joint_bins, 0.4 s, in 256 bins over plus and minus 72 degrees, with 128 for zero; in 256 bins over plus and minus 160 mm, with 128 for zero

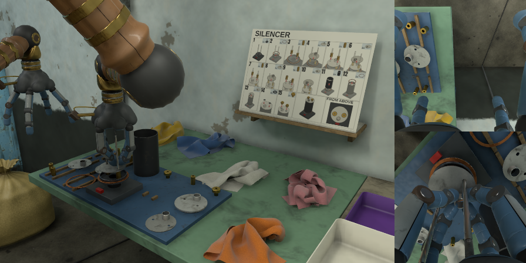R joints 33 40 -96 95 40 -89 59, 542 5 114, 0 0 -100, 99 10 0, 15, tips 0 -17 179, 17 0 178, 0 18 179, -18 0 178. L joints -12 2 31 112 -1 -113 -64, 510 380 172, 0 0 -100, -71 71 0, 195, tips 0 110 179, 110 0 179, 0 -110 179, -110 0 179. Torso joints 621. Base. Camera -64 -776 540, 74 58 -33, 61 -79 0

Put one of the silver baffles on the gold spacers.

128 128 128 128 128 128 128 28 128 121 131 137 128 131 128 138 131 120 127 132 128 128 128 128 128 128 128 255 128 128 128 128 128 128 128 128 128 128 128 128 128 128 128 128
